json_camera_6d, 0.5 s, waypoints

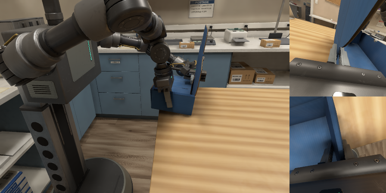R 103 23 729, 23 88 40, -25 46 -85, 28. L 240 -73 877, -29 45 -85, -96 -17 25, 8. Base. Camera 413, -4 -88 -46
{"right": {"position": [0.103, 0.023, 0.729], "rotation": [0.938, -0.098, -0.332, -0.254, 0.457, -0.852], "gripper": 0.028}, "left": {"position": [0.240, -0.073, 0.877], "rotation": [0.030, -0.880, -0.474, -0.955, -0.165, 0.245], "gripper": 0.008}, "base": [0.000, 0.000, 0.000]}

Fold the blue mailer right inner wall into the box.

{"right": {"position": [0.103, 0.027, 0.728], "rotation": [0.938, -0.099, -0.331, -0.253, 0.458, -0.852], "gripper": 0.021}, "left": {"position": [0.241, -0.071, 0.878], "rotation": [0.034, -0.875, -0.483, -0.955, -0.171, 0.244], "gripper": 0.005}, "base": [0.000, 0.000, 0.000]}
